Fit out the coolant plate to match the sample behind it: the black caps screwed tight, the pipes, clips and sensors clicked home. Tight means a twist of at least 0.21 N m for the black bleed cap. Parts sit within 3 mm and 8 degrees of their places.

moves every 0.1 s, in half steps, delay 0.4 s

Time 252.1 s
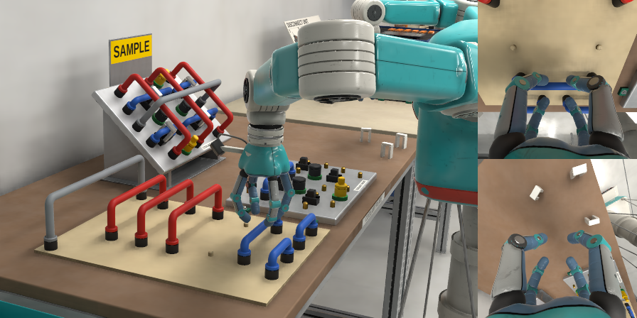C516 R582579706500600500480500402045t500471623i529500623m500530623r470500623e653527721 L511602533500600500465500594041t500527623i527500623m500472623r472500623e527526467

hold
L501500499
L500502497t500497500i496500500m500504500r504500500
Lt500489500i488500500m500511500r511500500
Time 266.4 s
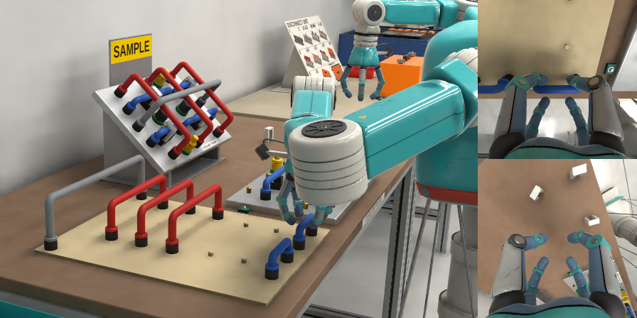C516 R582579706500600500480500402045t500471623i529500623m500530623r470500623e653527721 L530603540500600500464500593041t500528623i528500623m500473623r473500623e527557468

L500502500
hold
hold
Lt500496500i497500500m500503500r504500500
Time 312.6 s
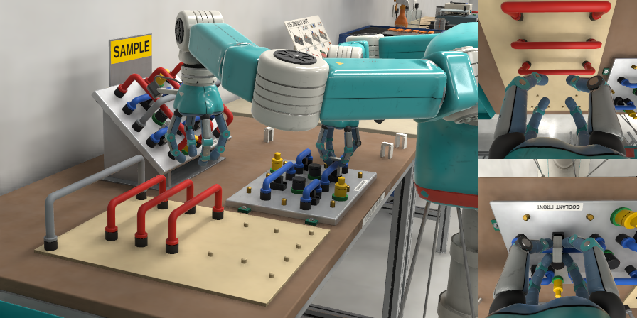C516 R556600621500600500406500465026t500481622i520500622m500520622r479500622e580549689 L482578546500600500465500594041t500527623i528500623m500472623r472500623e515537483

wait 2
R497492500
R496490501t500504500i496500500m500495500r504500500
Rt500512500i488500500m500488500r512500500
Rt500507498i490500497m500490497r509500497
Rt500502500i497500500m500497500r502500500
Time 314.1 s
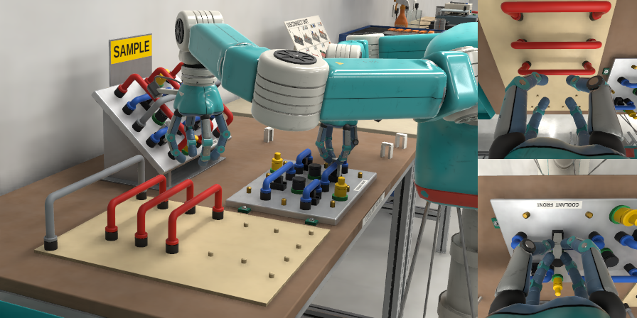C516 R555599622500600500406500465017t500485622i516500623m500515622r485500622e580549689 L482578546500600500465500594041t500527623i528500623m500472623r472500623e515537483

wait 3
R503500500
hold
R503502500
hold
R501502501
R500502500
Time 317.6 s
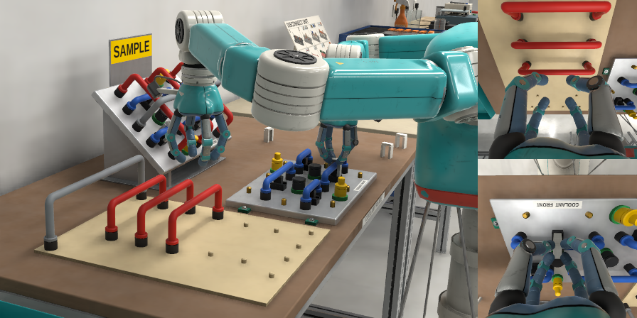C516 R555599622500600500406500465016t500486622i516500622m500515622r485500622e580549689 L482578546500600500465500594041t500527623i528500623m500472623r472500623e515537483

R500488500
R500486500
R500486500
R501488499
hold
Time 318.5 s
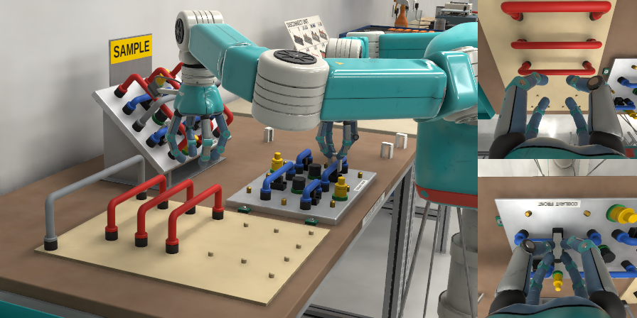C516 R555596621500600500406500465016t500486622i516500622m500515622r485500622e580547689 L482578546500600500465500594041t500527623i528500623m500472623r472500623e515537483

hold
R501500499
R501506499
R503508500
R503506500
R503504500
R501504499
R500504500t500522486i466501473m501467474r532501475
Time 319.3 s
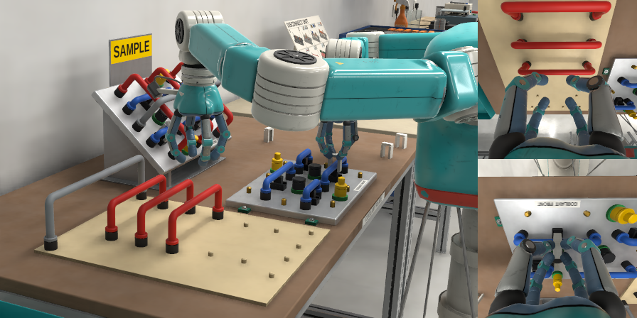C516 R555597621500600500406500465016t500486622i516500622m500515622r485500622e580548689 L482578546500600500465500594041t500527623i528500623m500472623r472500623e515537483

R500502500
R503502500i466501473m501466474r532501475
R503502500i466501473m501466474r532501475
Ri466501473m501466474r532501475
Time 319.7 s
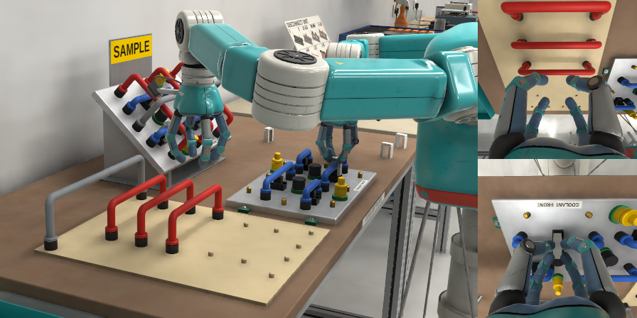C516 R555599621500600500406500465016t500486622i516500622m500515622r485500622e580549689 L482578546500600500465500594041t500527623i528500623m500472623r472500623e515537483

R503502500i466501473m501466474r532501475
R501502501i466501473m501466474r532501475
R501504501i466501473m501466474r532501475
Ri466501473m501466474r532501475
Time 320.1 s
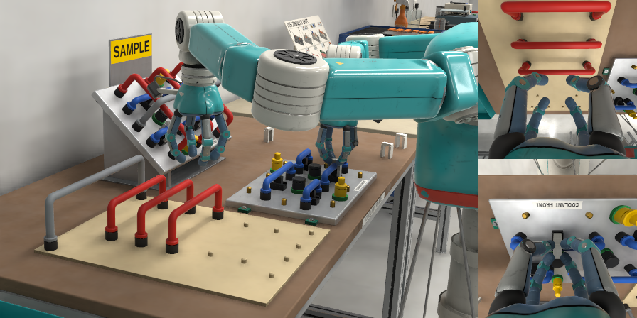C516 R555599621500600500406500465016t500486622i516500622m500515622r485500622e580549689 L482578546500600500465500594041t500527623i528500623m500472623r472500623e515537483

R501506501i466501473m501467474r532501475
R501508501i466501473m501466474r532501475
Ri466501473m501466474r532501475
R501510501i466501473m501466474r532501475
Ri466501473m501466474r532501475
R501512501i466501473m501466474r532501475
Ri466501473m501466474r532501475
Rt500523484i466500474
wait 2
R503508503
R503504503
R501500504
R501498504
R500494503
R501492504501500499500
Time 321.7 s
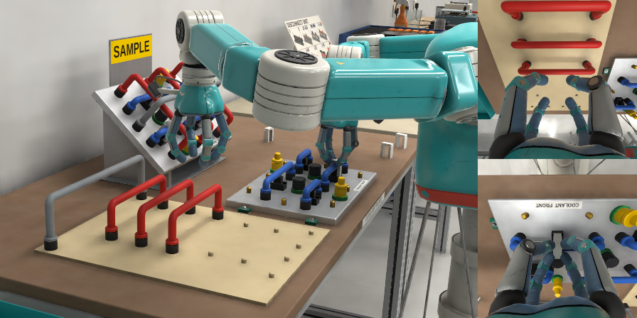C516 R555600621499600500406499465016t500486622i516500622m500516622r485500622e580549689 L482578546500600500465500594041t500527623i528500623m500472623r472500623e515537483

hold
hold
R501496501
hold
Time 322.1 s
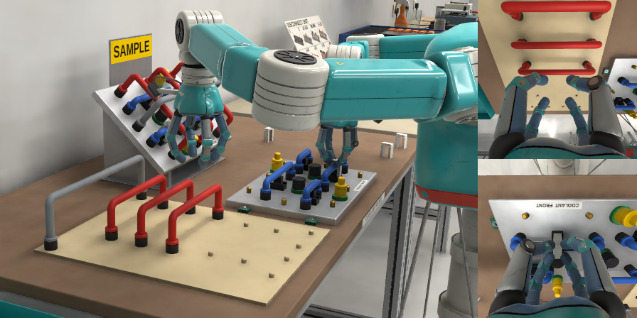C516 R555599622500600500406500465016t500486622i516500622m500515622r485500622e580549689 L482578546500600500465500594041t500527623i528500623m500472623r472500623e515537483

hold
R501494501
R503492500
R503488500
R503486500
R501484499
R501486499
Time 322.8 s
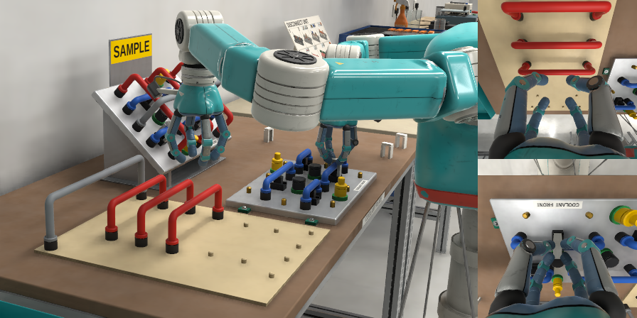C516 R555599622500600500406500465016t500486622i516500622m500516622r485500622e580549689 L482578546500600500465500594041t500527623i528500623m500472623r472500623e515537483

hold
R500498500
R500504500
R501506499
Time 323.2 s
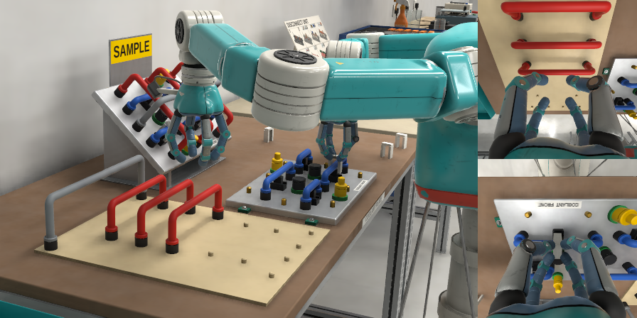C516 R555597622500600500406500465016t500486622i516500622m500515622r485500622e580548689 L482578546500600500465500594041t500527623i528500623m500472623r472500623e515537483

R501506499
R501506499
R501504499
R501502499
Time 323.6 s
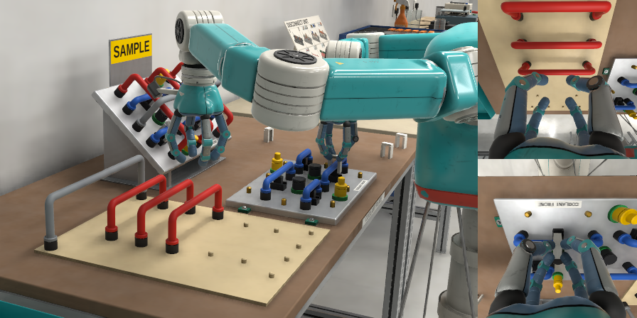C516 R555598622500600500406500465016t500486622i516500622m500515622r485500622e580548689 L482578546500600500465500594041t500527623i528500623m500472623r472500623e515537483

R503502500
R501502501
hold
R501502501
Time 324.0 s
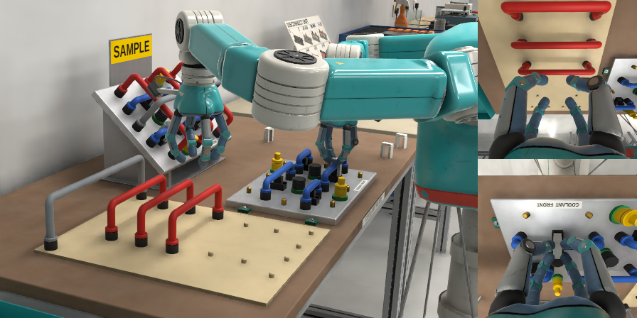C516 R555599621500600500406500465016t500486622i516500622m500516622r485500622e580549689 L482578546500600500465500594041t500527623i528500623m500472623r472500623e515537483

R501502501
R503502503
R503504503
R500506503
R500508503
hold
R500510503
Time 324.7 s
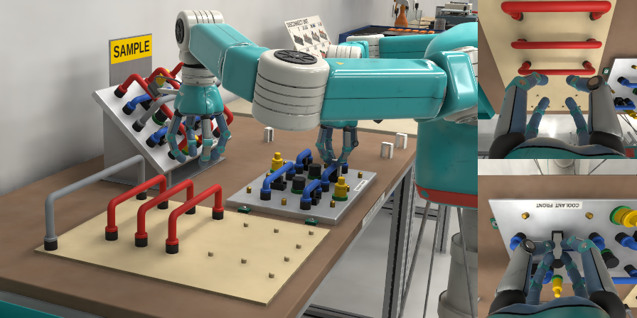C516 R555600621499600500406499465016t500486622i516500622m500516622r485500622e580549689 L482578546500600500465500594041t500527623i528500623m500472623r472500623e515537483

R501512501
hold
R501514501
R501516501
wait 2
R501514501
R501512501
R501508501
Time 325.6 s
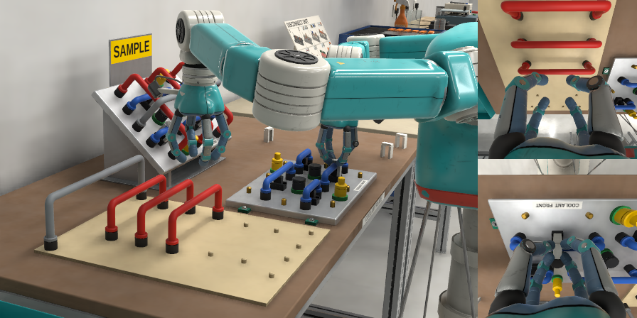C516 R555600621499600500406499465016t500486622i516500622m500516622r485500622e580549689 L482578546500600500465500594041t500527623i528500623m500472623r472500623e515537483

R501506501
hold
R501504501
R501502501
hold
hold
hold
hold
R501500501
hold
hold
hold
hold
hold
hold
R501498501
hold
R501496501
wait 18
R501494501
hold
hold
hold
hold
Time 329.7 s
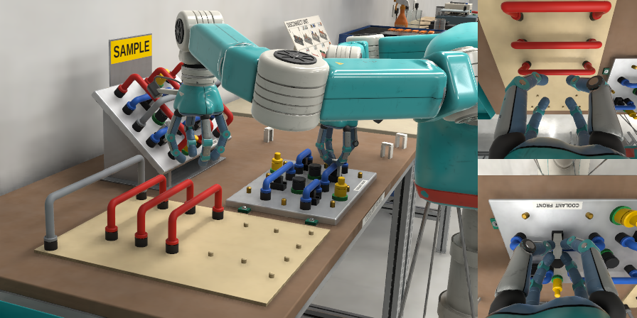C516 R555600621500600500406500465016t500486622i516500622m500516622r485500622e580549689 L482578546500600500465500594041t500527623i528500623m500472623r472500623e515537483

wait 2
R503494500
R501492499
R501488499
R501484499
R501484499
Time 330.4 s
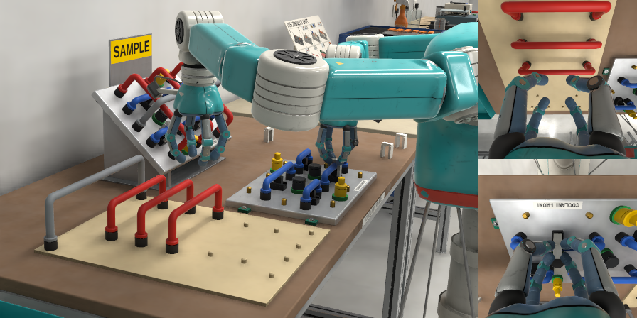C516 R555599621500600500406500465016t500486622i516500622m500516622r485500622e580549689 L482578546500600500465500594041t500527623i528500623m500472623r472500623e515537483

R501484499
R503488500
R503496500
R503504500
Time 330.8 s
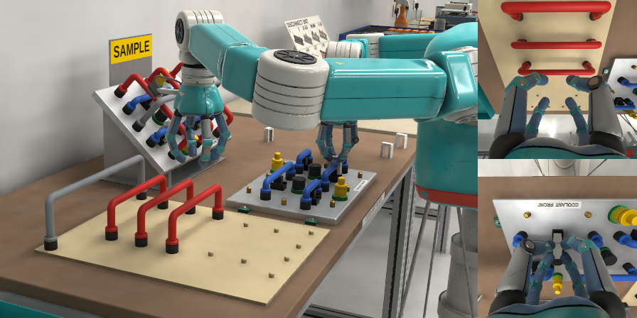C516 R555597621500600500406500465016t500486622i516500622m500516622r485500622e580548689 L482578546500600500465500594041t500527623i528500623m500472623r472500623e515537483

R501508499
R500508500
R500506500
R501504499
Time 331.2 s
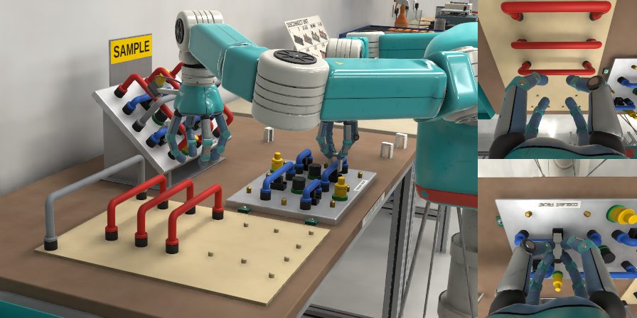C516 R555597622500600500406500465016t500486622i516500622m500516622r485500622e580548689 L482578546500600500465500594041t500527623i528500623m500472623r472500623e515537483

R501504499
R503504500
hold
R503502500
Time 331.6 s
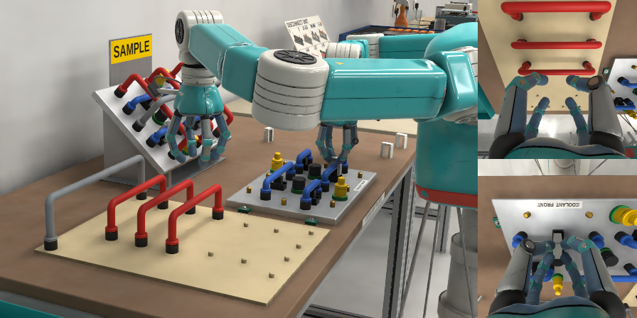C516 R555599622500600500406500465016t500486622i516500622m500516622r485500622e580549689 L482578546500600500465500594041t500527623i528500623m500472623r472500623e515537483

R501502501
R501502501
R501504501
hold
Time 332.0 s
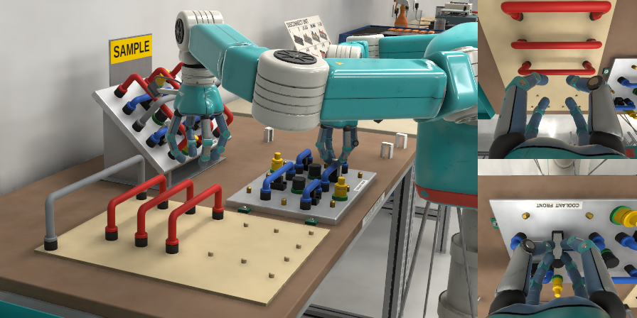C516 R555600621500600500406500465016t500486622i516500622m500516622r485500622e580549689 L482578546500600500465500594041t500527623i528500623m500472623r472500623e515537483

R501506501
R501508501
hold
R501510501
R501512501
R501514501
hold
hold
R501512501
R501508501
R501506501
R501504501
R501502501
R501500501
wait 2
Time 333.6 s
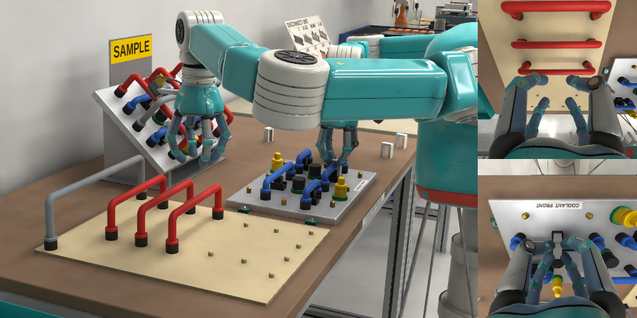C516 R555600621499600500406500465016t500486622i516500622m500516622r485500622e580550689 L482578546500600500465500594041t500527623i528500623m500472623r472500623e515537483

hold
Rt500518489i472500482m500472482r526500483
Rt500513493i479500488m500479488r520500489
Rt500510495i483500491m500483491r515500492
Rt500508496i486500493m500487493r512500494
Rt500507497i489500495m500489495r510500496
R501498501t500506497i491500496m500491496r508500496
Rt500505498i492500497m500493497r506500498
R499498501t500504498i493500497
